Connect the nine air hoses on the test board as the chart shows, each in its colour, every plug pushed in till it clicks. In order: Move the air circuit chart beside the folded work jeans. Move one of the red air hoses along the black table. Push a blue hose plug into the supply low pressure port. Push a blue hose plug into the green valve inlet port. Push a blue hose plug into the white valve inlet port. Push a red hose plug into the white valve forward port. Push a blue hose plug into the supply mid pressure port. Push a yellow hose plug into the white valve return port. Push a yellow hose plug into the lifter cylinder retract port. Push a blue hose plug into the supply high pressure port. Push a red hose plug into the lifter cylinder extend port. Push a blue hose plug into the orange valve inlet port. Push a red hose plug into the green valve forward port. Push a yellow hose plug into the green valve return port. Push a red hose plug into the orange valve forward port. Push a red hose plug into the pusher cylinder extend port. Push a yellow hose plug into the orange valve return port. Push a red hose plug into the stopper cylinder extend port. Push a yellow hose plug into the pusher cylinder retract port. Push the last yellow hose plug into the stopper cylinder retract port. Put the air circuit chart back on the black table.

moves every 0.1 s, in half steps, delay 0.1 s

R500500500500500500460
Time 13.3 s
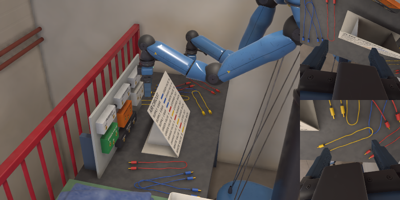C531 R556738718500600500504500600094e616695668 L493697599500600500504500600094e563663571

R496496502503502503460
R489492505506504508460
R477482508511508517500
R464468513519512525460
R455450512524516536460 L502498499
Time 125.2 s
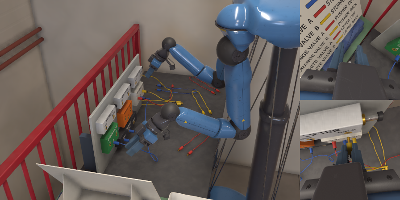C531 R490720679449585514527500596012e585711647 L472719518428567485480500598028e586711540

hold
hold
hold
R498500504
R496500505
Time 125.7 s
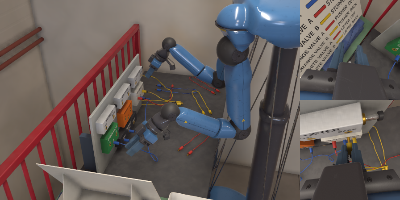C531 R490720679449585514527500596012e585711647 L472719518428567485480500598028e586711540

R494498505
R491498502
R490500503
R490500503
R491500504
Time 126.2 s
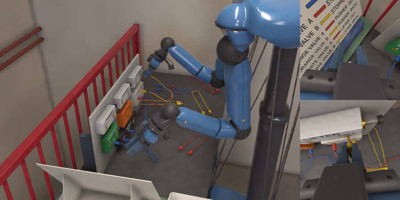C531 R488720680449585514527500596012e583710648 L472719518428567485480500598028e586711540

R488500504
R482500506
R479500506
R478500507
R476500508
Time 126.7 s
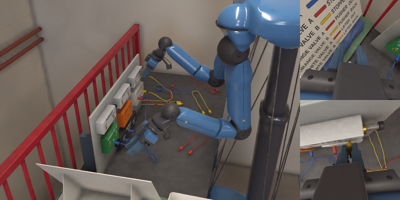C531 R486720681450585514527500596012e580710649 L472719518428567485480500598028e586711540

R480500507
hold
R489500506
R495500504
R501500502
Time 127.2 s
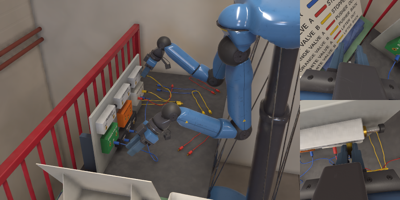C531 R485720681450586514527500596012e578709649 L472719518427567485480500598028e586711540

R504500499
R504500499
R504500499
hold
hold
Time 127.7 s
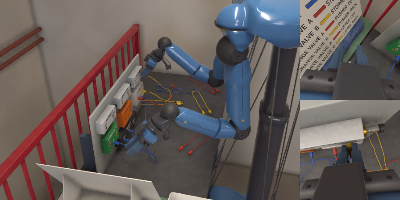C531 R485720681449585514527500596012e580710648 L471719518428567485479500598028e586711541

R504500499500500500516
hold
hold
hold
hold
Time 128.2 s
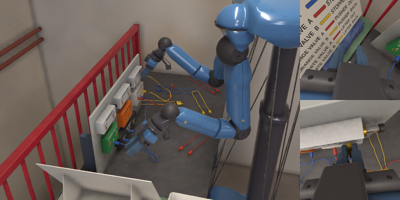C531 R485720681448584514527500596012e581710648 L471719518428567485480500598028e586711541

hold
R503498500
R507488500
R518478497
R538468496500502497500
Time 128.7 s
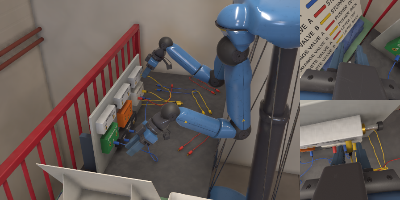C531 R486719681449585514527500596028e581710648 L472719518428567485480500598028e586711540

R558472503501504494500
R564510537501508484500
R557554575500512477500
R534576594497508480500
R514582600495500486500
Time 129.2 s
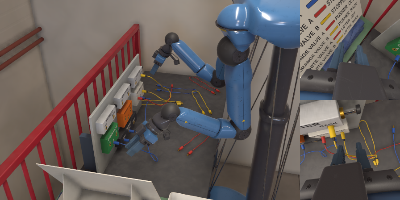C531 R500720689458589518532497595028e584711649 L472719518428567485480500598028e586711540

R508580602492494493500
R509576601490492500500
R511572603491494504500
R511572603492500506500
R511572603495506506500
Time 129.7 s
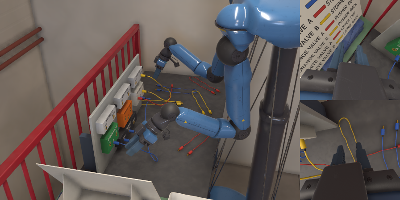C531 R502741716463592508528503596028e581708659 L471719518428567485480500598028e586711541

R513572603500512507500
R514572597507516502500
R513570586510520500500
R510566563509516498500
R509560541507510500500
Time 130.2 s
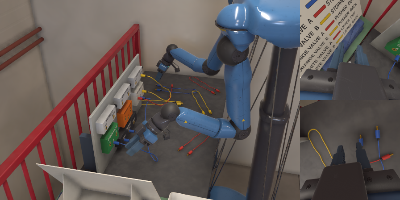C531 R506762743461591513539504592028e577704672 L472719518428567485480500598028e586711540

R506546521504506499500
R502530509
R500514503
hold
hold
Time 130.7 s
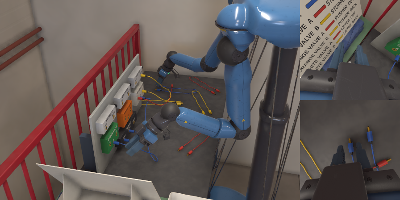C531 R507773749462591518544501590028e575702676 L472719518428567485480500598028e586711540

hold
hold
R502514496
R504528495503500500500
R504536495
R503538498
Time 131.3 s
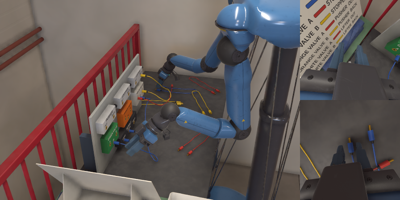C531 R507777748462591519544500590028e576702675 L472719518428567485480500598028e586711540

R500532500
R500524500
R499516498
R499510498500500500472
R500504500
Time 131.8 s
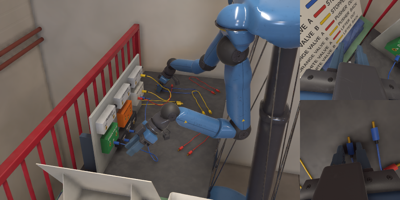C531 R507784748462591519544500590028e574700677 L472719518428567485480500598028e586711540

hold
hold
hold
hold
R501502502
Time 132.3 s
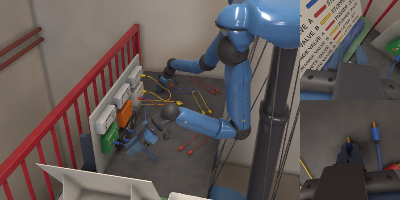C531 R507784748462590519544500590012e574700677 L472719518428567485480500598028e586711540

R500490503
R498472501
R506448498499500498500
R520432493499498498500
R552426486495494496500
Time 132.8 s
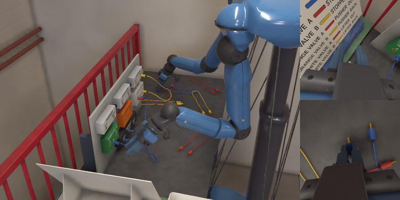C531 R508776748462591519544500590012e576702675 L471719518428567485480501598028e586711541

R585432473492492493500
R601440458491490492500
R604448445491488492500
R596450432490486490500
R582450417489486489500
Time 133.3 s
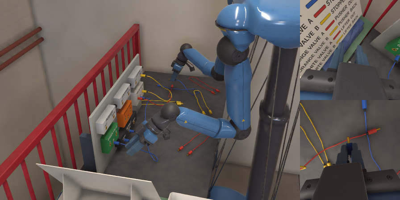C531 R532759737467594510536503593012e588709663 L472719518428567485480500598028e586711540

R558456398489488483500
R533466382491488479500
R513476372493492475500
R496484370499496473500
R484490374507500472500
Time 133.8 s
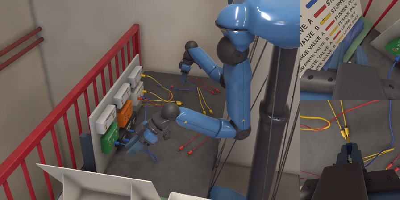C531 R543749707484599502528503596012e598712646 L472719518428567484479500598028e586711540

R478492379512502476500
R477494387520502480500
R477494394526502485500
R476492400530502497500
R475488401530502507500
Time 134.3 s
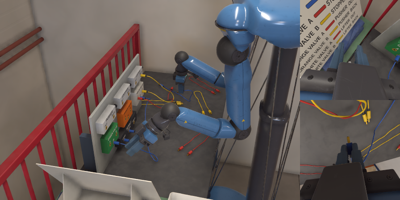C531 R538746676503598521528479593012e607712638 L472719518428567484479501598028e586711540

R469486397526498518500
R460486395522494529500
R435496399504490535500
R407508405484488535500
R390514415471488532500
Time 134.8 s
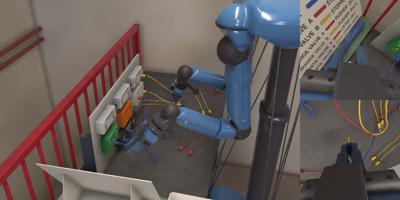C531 R525744649480591536531471591012e613712643 L472719518428567485479500598028e586711540

R383516429466488528500
R379526454471490522500
R380538481479494516500
R391552505
R407560520496500505500
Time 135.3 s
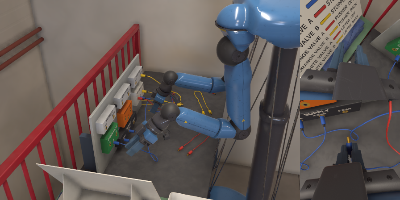C531 R494752636461591513527498596012e597712640 L472719518428567485480500598028e586711540

R430564521
R452564516
R474560509
R492552503
R500540500
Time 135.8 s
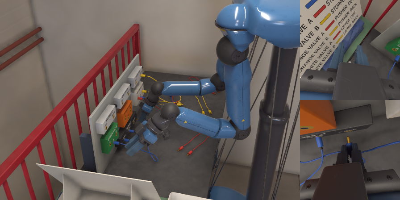C531 R480769640460591512527499596012e584711639 L471719518428567485480500598028e586711540

R502528499
R502516499
hold
hold
hold
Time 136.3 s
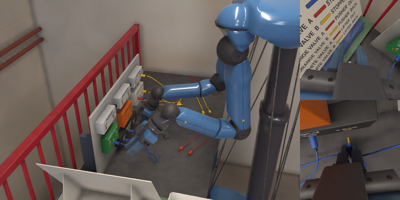C531 R480774640459590512527499596012e583711639 L472719518428567485480500598028e586711540

hold
hold
hold
hold
R497496502501498502500
R494492505500496503500
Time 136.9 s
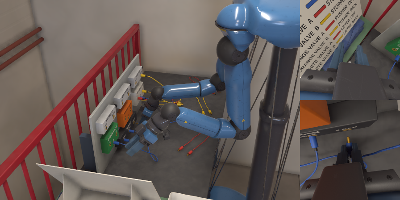C531 R480774640459591512527499596012e583711639 L472719518428567485480500598028e586711540

R494494505500496503500
R494498502
R491500502
R490498503
R492498503
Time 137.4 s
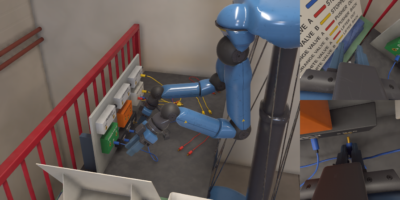C531 R478773641457590511525500597012e582711640 L472719518428567485480500598028e586711540

R492498503
R490498503
R487498503
R481498505
R475496507
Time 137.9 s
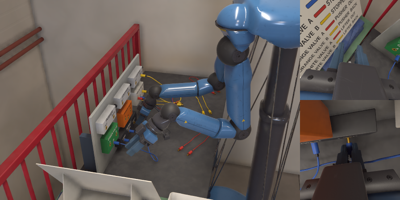C531 R476773642458590511525500597012e580710640 L472719518428567485480500598028e586711540

R476496505
R475496507
R476496505
hold
R487496503
